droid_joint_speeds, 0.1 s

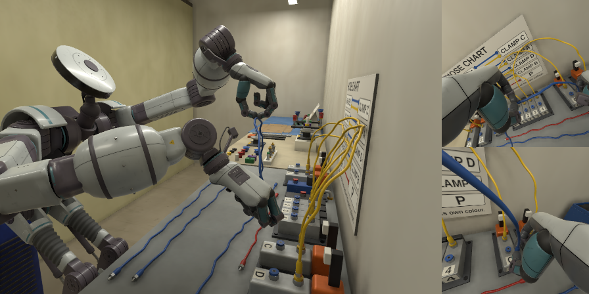R joints 120 51 -73 91 56 -72 84, 941 -294 116, 24 34 -91, 82 -57 0, 0, tips 24 42 133, 27 70 135, 9 56 79. L joints 145 12 -80 74 66 -92 63, 881 -99 338, 8 1 -100, -99 -8 -8, 0, tips 24 -47 134, 28 -66 136, 9 -56 78. Torso joints 279. Base. Camera 1027 -892 433, -30 93 -22, 95 32 1

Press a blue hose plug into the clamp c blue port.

[-0.03, -0.21, 0.01, -0.34, -0.04, 0.10, -0.12, 1.00, 0.000, 0.000, 0.000, 0.000, 0.000, 0.000, 0.000, 0.000, 0.000, -0.07, -0.04, -0.04, -0.17, -0.06, 0.13, -0.10, 1.00, 0.000, 0.000, 0.000, 0.000, 0.000, 0.000, 0.000, 0.000, 0.000, -0.001, 0.000, 0.000, 0.00]
